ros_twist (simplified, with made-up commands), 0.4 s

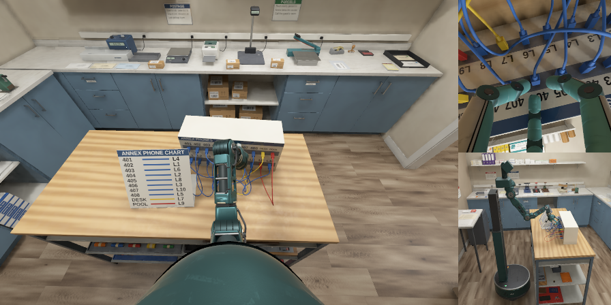R 638 -28 181, 74 2 -67, 47 69 55, 23, tips 0 -16 153, 24 14 153, -14 8 153. Base. Head 0 50. Camera 107 0 825, 64 0 -77, 0 -100 0

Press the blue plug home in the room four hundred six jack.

twist: {linear: {x: 0.011, y: 0.003, z: -0.040}, angular: {x: -0.02, y: 0.00, z: 0.00}}
gripper: {position: 0.023}
thumb: {thumb_x: 0.000, thumb_y: 0.000, thumb_z: 0.000}
index: {index_x: 0.000, index_y: 0.000, index_z: 0.000}
middle: {middle_x: 0.000, middle_y: 0.000, middle_z: 0.000}
cmd_vel: {linear: {x: 0.000, y: 0.000}, angular: {z: 0.000}}
head: {pan: 0.00, tilt: 0.00}
